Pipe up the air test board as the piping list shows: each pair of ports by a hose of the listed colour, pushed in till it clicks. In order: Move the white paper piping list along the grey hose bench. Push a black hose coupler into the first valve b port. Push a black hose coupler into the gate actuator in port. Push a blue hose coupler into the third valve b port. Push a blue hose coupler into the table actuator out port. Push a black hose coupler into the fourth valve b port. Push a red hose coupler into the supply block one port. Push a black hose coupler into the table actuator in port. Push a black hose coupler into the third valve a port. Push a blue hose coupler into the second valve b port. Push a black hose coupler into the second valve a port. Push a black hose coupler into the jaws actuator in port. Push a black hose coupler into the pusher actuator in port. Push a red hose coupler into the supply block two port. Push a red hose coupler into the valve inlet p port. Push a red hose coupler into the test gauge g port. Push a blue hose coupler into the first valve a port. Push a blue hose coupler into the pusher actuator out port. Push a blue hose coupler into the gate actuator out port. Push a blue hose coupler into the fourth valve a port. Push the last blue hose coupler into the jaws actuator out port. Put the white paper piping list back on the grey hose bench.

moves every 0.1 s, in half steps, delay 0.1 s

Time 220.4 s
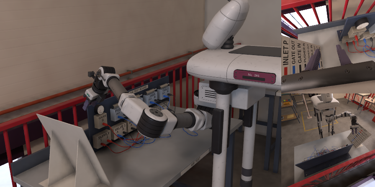C517 R436625615454578543561492579045e510610519

R452458421510500487500
R451464416512500486500
R450468415513500487500
R447476414511500488500
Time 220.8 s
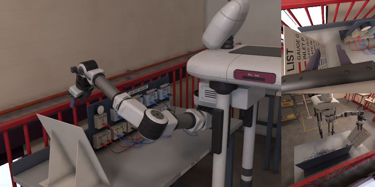C517 R425615597463578550561479577045e510611518

R447484414508502488500
R451498416508502488500
R456512420508500491500
R466520435505500493500
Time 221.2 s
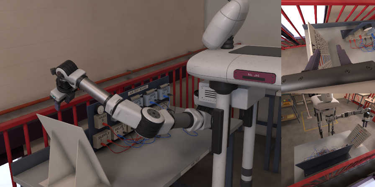C517 R414612579471577557559467574045e506611522

R477520455
R488512479
R497504493500498500500
hold
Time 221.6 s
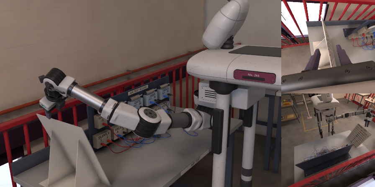C517 R409615568474576559558464573045e504612525

hold
R504522505
R508544509
R510554512500498500500
